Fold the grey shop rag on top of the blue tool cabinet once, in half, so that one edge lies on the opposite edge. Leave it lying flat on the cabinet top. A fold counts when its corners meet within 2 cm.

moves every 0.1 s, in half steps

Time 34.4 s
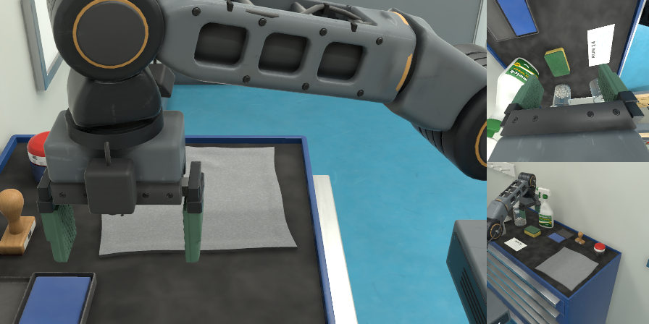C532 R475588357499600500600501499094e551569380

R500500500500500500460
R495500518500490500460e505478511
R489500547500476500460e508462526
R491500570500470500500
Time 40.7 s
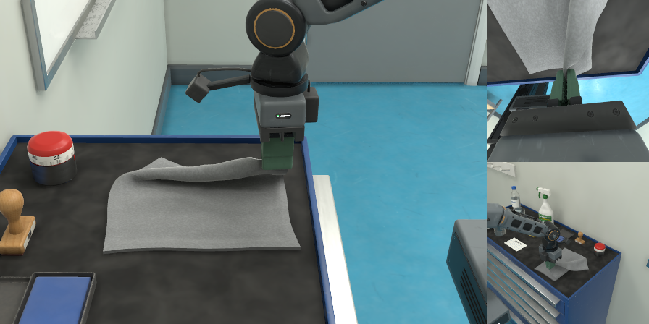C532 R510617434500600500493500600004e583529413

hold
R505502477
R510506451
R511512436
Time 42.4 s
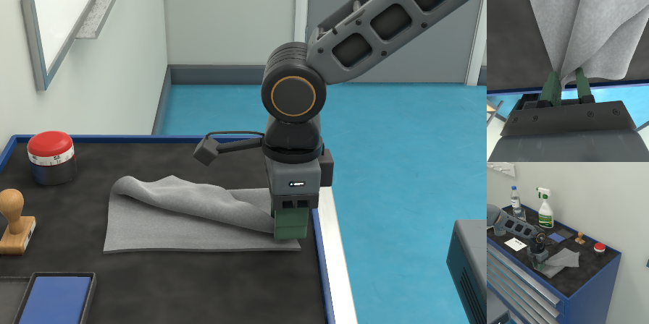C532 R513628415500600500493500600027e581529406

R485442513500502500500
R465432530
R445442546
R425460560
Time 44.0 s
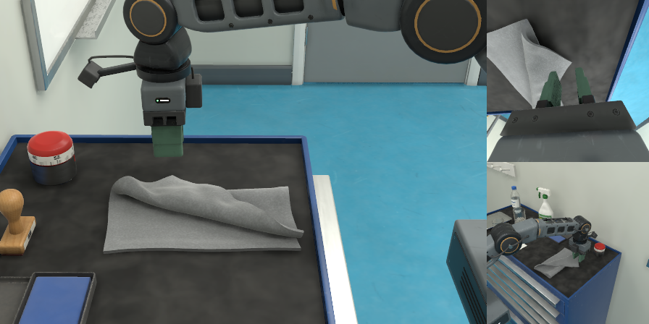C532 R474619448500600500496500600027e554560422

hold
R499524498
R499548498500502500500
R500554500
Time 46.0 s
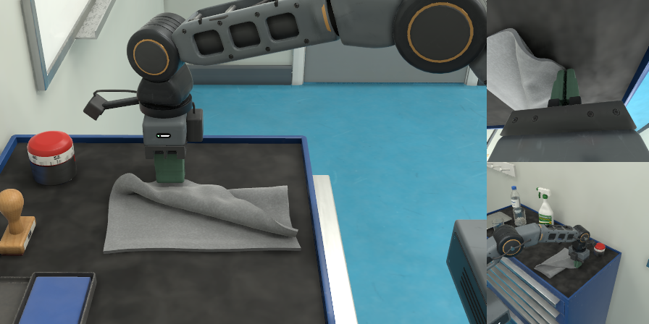C532 R474631447500600500502500600003e553563422

R500446483500524500500
R497428468500526500500
R491430453499528498500
R482440439500528500500
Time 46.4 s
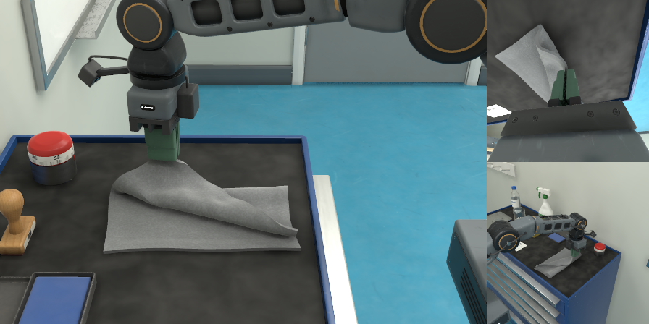C532 R472616439500600500522500597003e554559419

R479458432500528500500
R476476428500526500500
R481490445499520498500
R490498475500510500500
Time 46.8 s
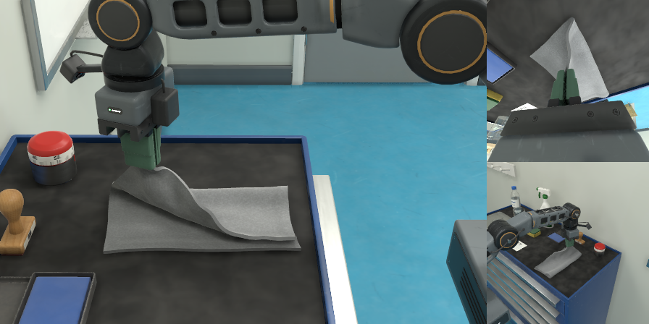C532 R467612426500600500538500592003e551561413

hold
hold
hold
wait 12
R499500496500502500500
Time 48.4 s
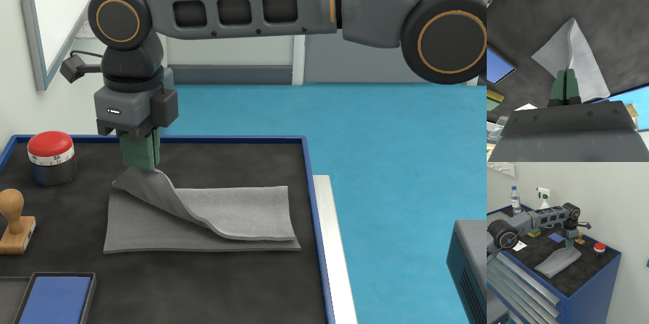C532 R467612426500600500538500592003e551561412

R491504477500510500500
R483512458500518500500
R476526448500522500500
R475536451500522500500
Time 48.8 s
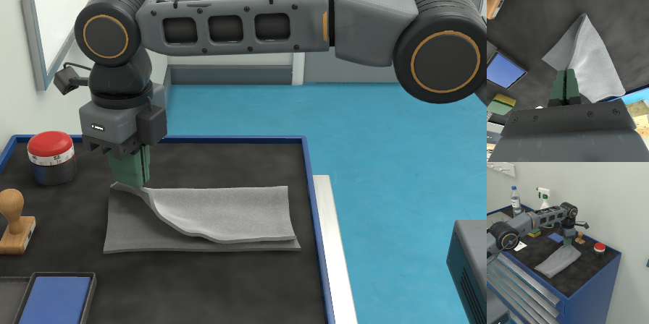C532 R464615419500600500549500587003e548567409

R478544459500520503500
R484546470501520504500
R488538484501522504500
R493530493501520502518
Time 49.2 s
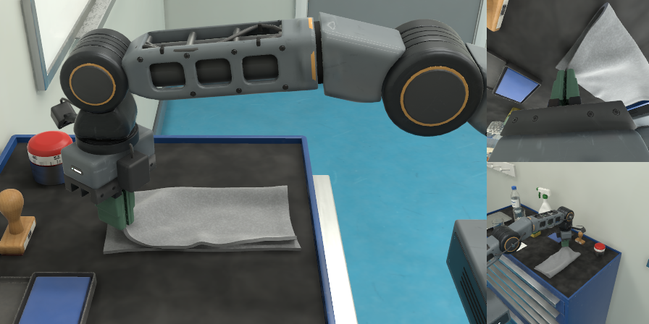C532 R460624412498600501562501578003e546573406

R496516498500512500500
hold
hold
hold
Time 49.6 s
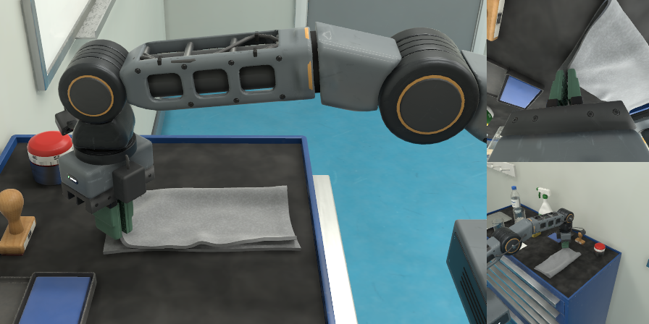C532 R460626411498600501566501575010e545575406

hold
hold
hold
R500496500
R500478500501500502500
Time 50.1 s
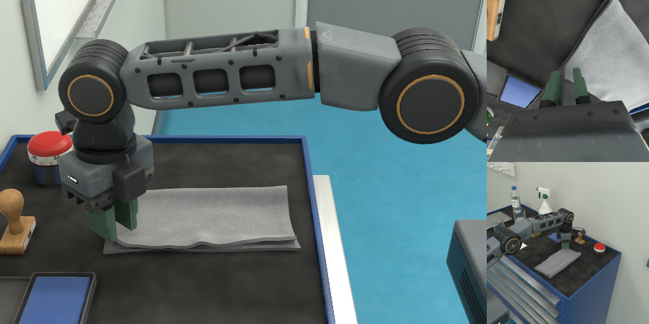C532 R459626411498600501566501575021e545575406

R502458499501500504500
R503452500501500504500
R501460502502500503500
R500478500
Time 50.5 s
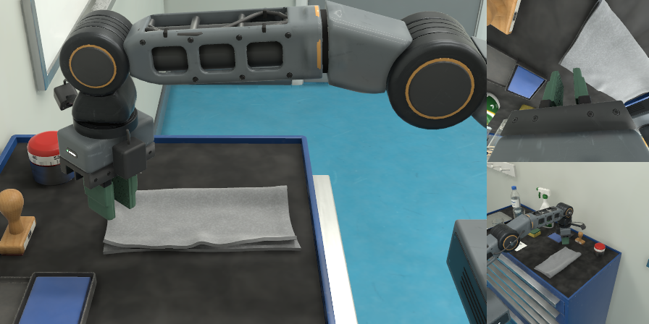C532 R460617412495600502566502575021e547570406

hold
R500498500
hold
hold
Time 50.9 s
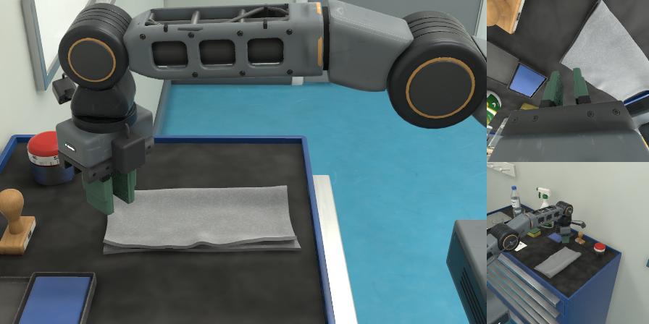C532 R460616411495600502566502575021e547570405

R500518503
R499534506499500498500
R499544506498500497500
R498546504
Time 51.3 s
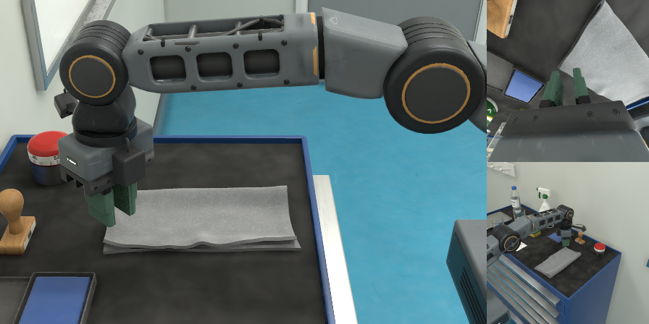C532 R459622412496600502566501575021e546572406

R493542497
R491534491501500502500
R493526490
R497518495501500502500
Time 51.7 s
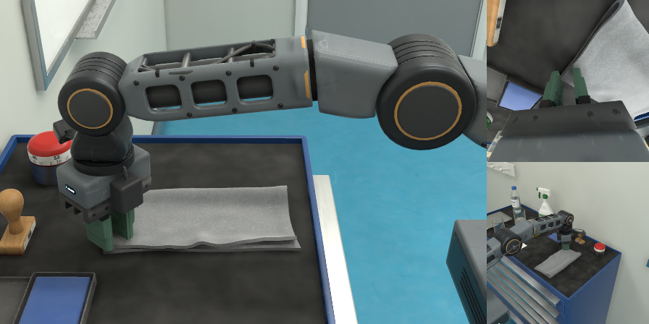C532 R458630411496600502566501575021e545577405

R496510498
R499504498500500500497
R500504500500500500509
R500502500
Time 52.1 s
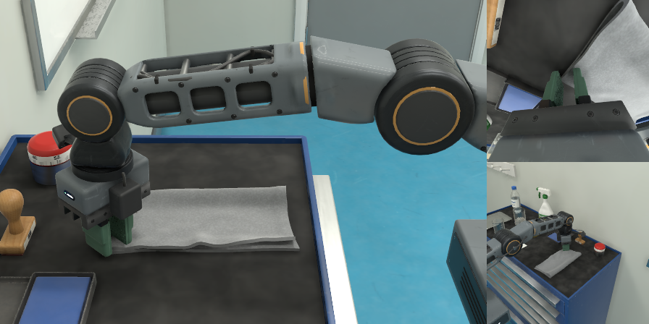C532 R458631411495600502566501575021e544578405

hold
hold
hold
R506476501
R514450500499498498500
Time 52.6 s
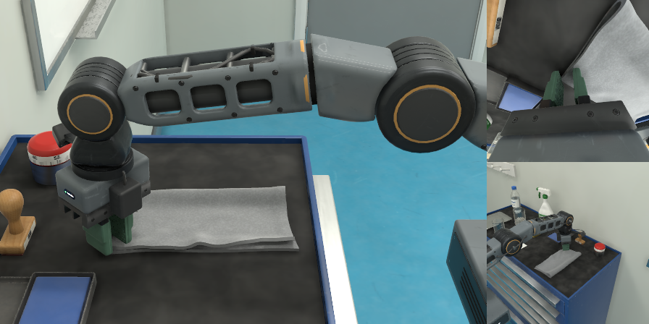C532 R458629411495600502566501575020e545576405

R534432503497486495500
R555430505496474491500
R571440506498468494500
R583454507499468498500
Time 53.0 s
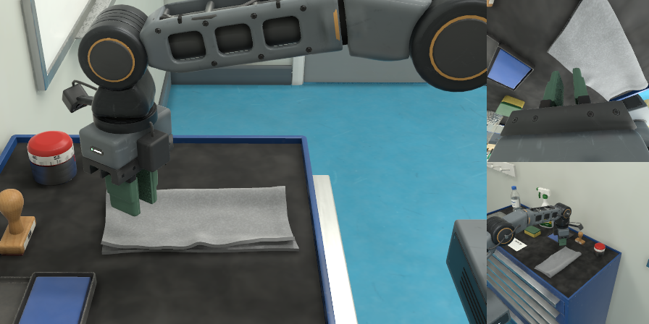C532 R468615412499600500553500585020e553557406

R593470507499468498500
R599482508500466497500
R602492509502466499500
R603502508500466500500
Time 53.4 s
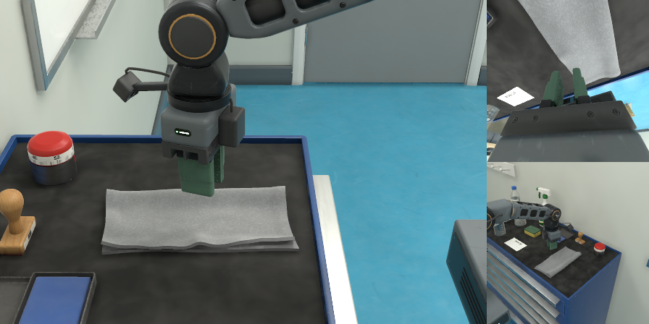C532 R490611413499600500530500595020e571536406

R596512508499464498500
R586520508499464498500
R568526506499466498500
R548524503502468499500
